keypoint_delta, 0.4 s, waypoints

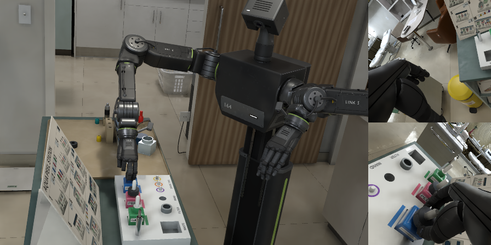R -92 740 1272, -1 100 1, 20 1 -98, 25, tips 12 20 104, 20 58 105, 5 57 105, -8 34 49, -18 33 45. L 290 546 1042, 0 100 0, 69 0 72, 81, tips 13 10 103, 18 -89 104, 3 -90 105, -11 -90 102, -24 -88 86. Base. Camera 836, 4 39 92, 99 -11 0

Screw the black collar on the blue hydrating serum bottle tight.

R500500500525500483483500517t503518495i498491498m500494498r499501499l500500499 L500500500501501500501500500 B500500500
